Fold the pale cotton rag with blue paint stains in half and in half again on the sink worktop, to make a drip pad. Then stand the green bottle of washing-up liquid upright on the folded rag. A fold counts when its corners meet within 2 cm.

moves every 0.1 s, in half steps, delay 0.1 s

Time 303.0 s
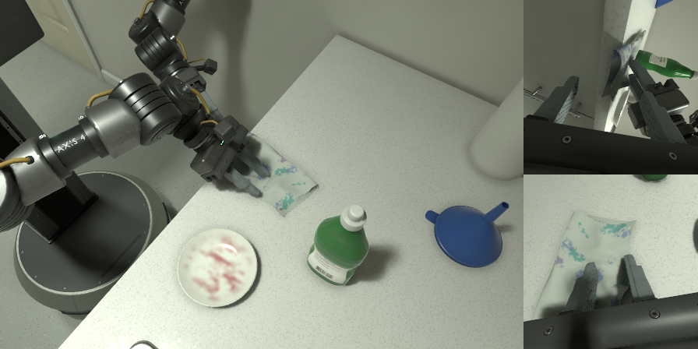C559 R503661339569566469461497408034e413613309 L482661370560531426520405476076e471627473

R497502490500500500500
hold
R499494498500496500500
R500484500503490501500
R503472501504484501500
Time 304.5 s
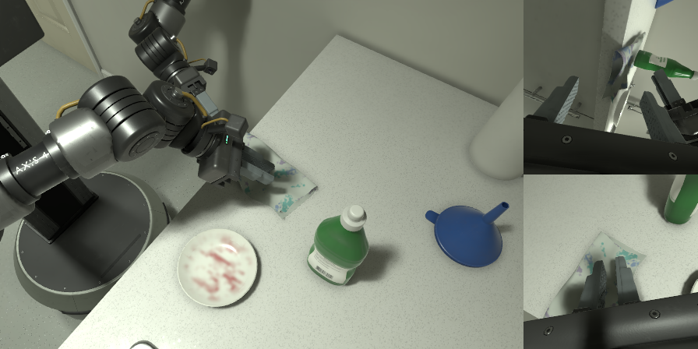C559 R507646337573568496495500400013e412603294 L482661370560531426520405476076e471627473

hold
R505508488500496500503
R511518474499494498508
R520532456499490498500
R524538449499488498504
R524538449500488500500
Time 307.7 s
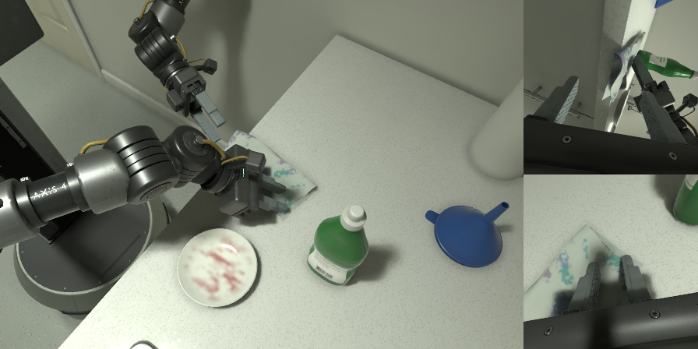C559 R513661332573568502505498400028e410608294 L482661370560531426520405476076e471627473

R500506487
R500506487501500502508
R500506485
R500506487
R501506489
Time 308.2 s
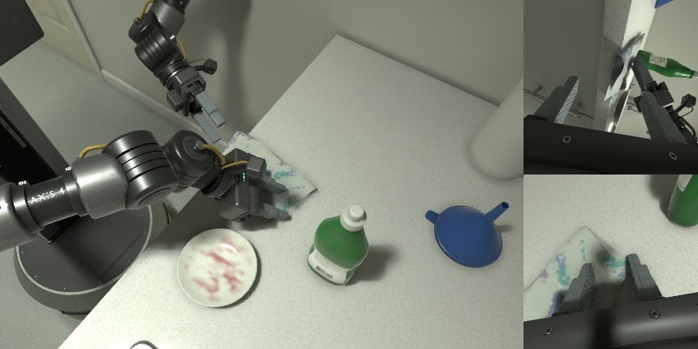C559 R513661329573568503505498400043e410608292 L482661370560531426520405476076e471627473

R500504494498498501500
R501498496498494501500
R500488500501490502497
R497476503501484502500
R492466509501478502490
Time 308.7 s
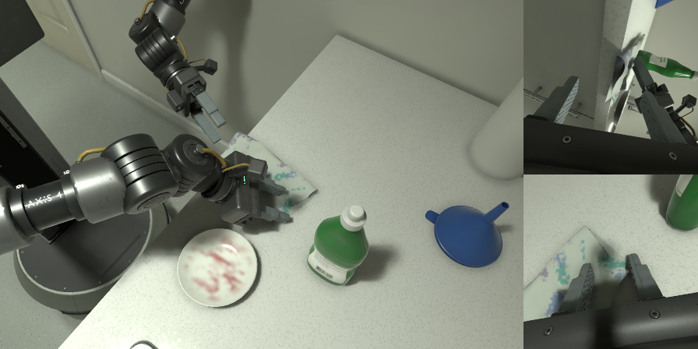C559 R513659329572569507511498401040e409606290 L482661370560531426520405476076e471627473

R478462517501472502488
R468462527503468501484
R463468530503466501500
R464472526503470501496e490494474
R471476522501476502500
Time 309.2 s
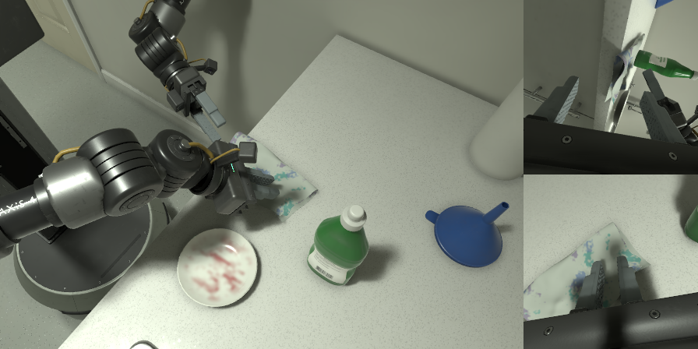C559 R506650335568569525536499407013e407602283 L482661370560531426520405476076e471627473

R479486515501484502500
R490492509
hold
hold
hold
R496504501501494502500
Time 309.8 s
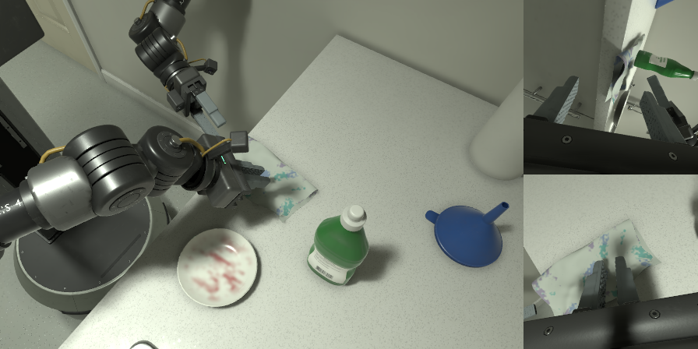C559 R504648337565570530542500409013e407601282 L482661370560531426520405476076e471627473

R492510502500488506500
R488518502499480509500
R484524503500474513500
R484528501500472513500
R485524500499474511500
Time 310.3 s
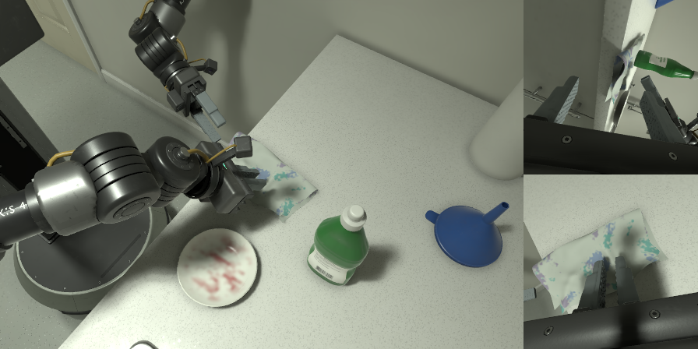C559 R501653337554574540556503417013e408599283 L482661370560531426520405476076e471627473

R487524500499482509500
R492522500499490504500
R496526501
R498526501
R500522500
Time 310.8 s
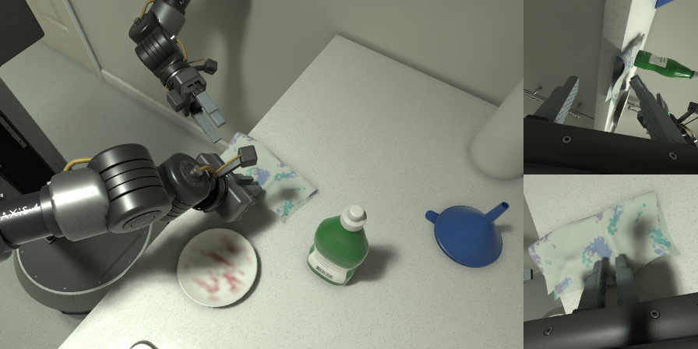C559 R499659337547576544563505423013e409600286 L482661370560531426520405476076e471627473

R500516500
hold
R498502501500500500512
R496500501
R495500504500500500524
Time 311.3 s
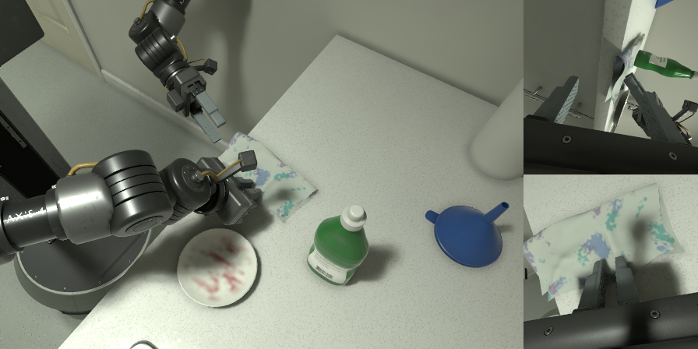C559 R499661338548576544563505423025e408602286 L482661370560531426520405476076e471627473

R494500506
R492502509500500500512
R491500511
R490502514501500502512
R490500514
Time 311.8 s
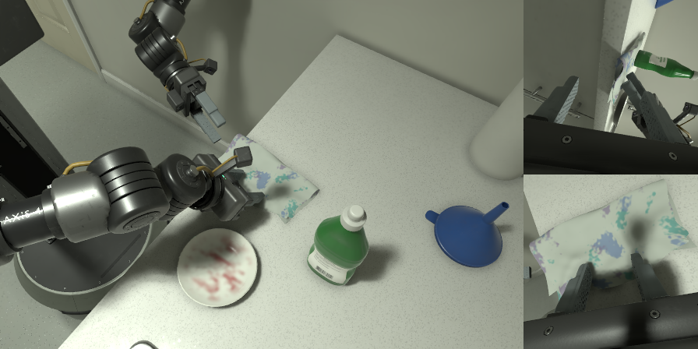C559 R497661340548576544563505422061e408602285 L482661370560531426520405476076e471627473

R490502514500500500512
R489502512
R491502511500500500510
R491500511
R491500511
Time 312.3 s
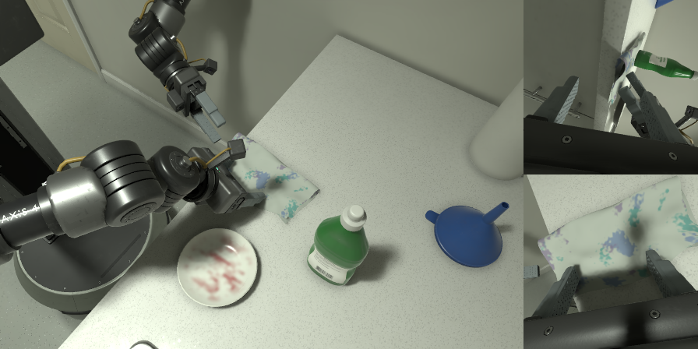C559 R495660343548576544563505422083e407603284 L482661370560531426520405476076e471627473

R492500509
R494500506
hold
hold
R500494500
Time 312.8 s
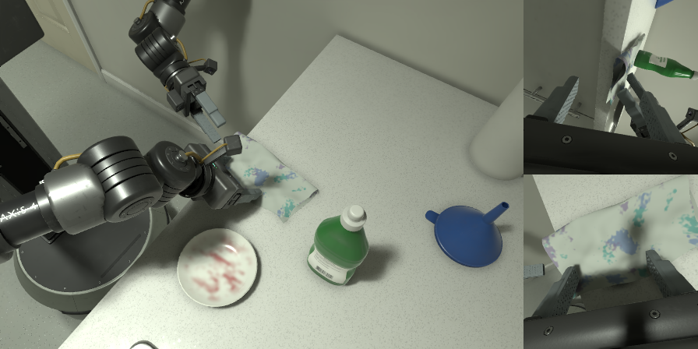C559 R494660344548576544563505423083e407604284 L482661370560531426520405476076e471627473

R500486500
R495472497
R489462491
R478450484500502500500
R468444477501506497493
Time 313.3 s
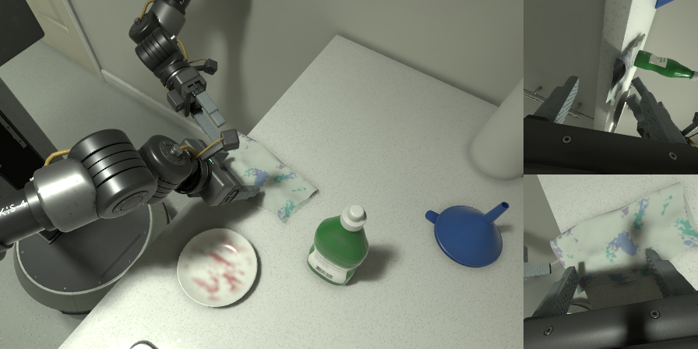C559 R492654343548576543563505422083e406600280 L482661370560531426520405476076e471627473

R451450465500516494500
R438460454501526489489
R430470450502530487500
R433476452503530489500
R446482462501524491500
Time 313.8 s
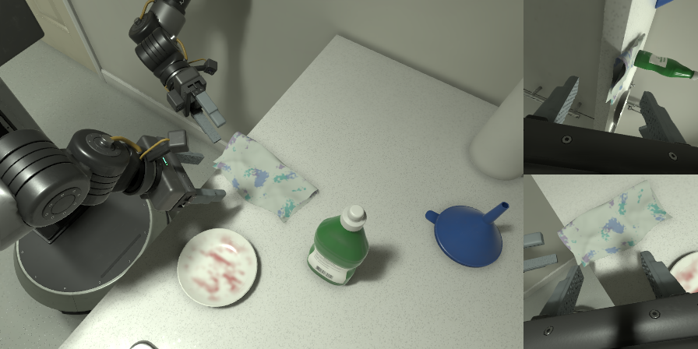C559 R478644332561572534547501412072e395602264 L482661370560531426520405476076e471627473

R463486476500518494500
R482494489
R492498496500502500497
R500500500500500500497
R500500500
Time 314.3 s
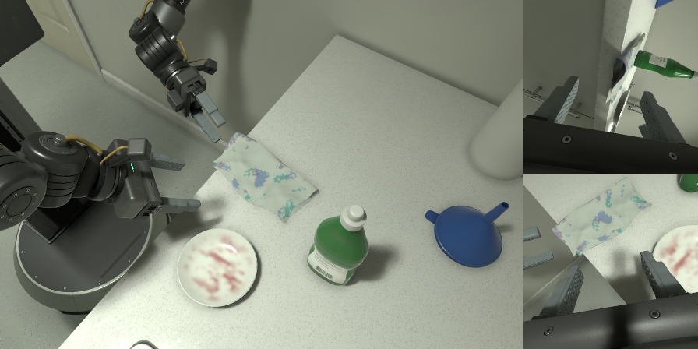C559 R473642329566570529540500408069e391602260 L482661370560531426520405476076e471627473

hold
hold
hold
R509506510501498502495
R521510521499494503483
R537518539499490503500
